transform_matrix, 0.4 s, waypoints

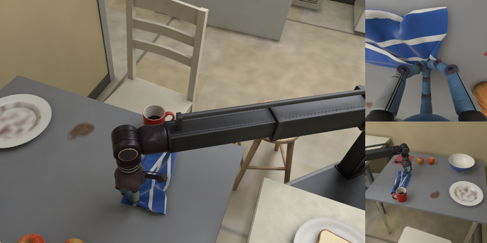R 989 -176 37, 0 0 -100, 89 46 0, 1, tips 0 -6 148, 9 6 147, -8 5 147. Camera 1090 312 897, -31 -60 -73, -91 41 5
matrix: -0.459 0.888 -0.003 0.989 0.888 0.459 0.002 -0.176 0.003 -0.001 -1.000 0.037; gripper: 0.001; thumb: 0.000 -0.006 0.148; index: 0.009 0.006 0.147; middle: -0.008 0.005 0.147

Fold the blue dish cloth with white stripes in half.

matrix: -0.301 0.953 -0.003 0.997 0.953 0.301 0.002 -0.173 0.003 -0.002 -1.000 0.037; gripper: 0.004; thumb: 0.000 0.010 0.139; index: -0.008 -0.005 0.136; middle: 0.010 -0.005 0.135
